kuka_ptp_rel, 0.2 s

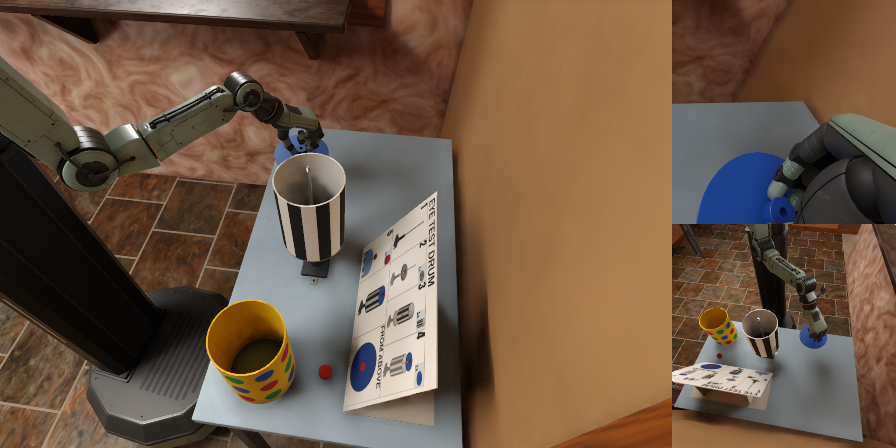R joints -52 9 88 -7 -60 11, 429 446 934, 0 0 -100, 74 68 0, 21, tips 20 35 148, 31 73 149, 7 76 150, -14 52 67. Torso joints 842. Camera 760 -339 1715, -17 57 -80, 96 27 -1

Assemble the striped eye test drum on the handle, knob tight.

PTP_REL {A1 0.80, A2 0.21, A3 6.31, A4 1.30, A5 -6.47, A6 -2.30}
GRIP(5.9)
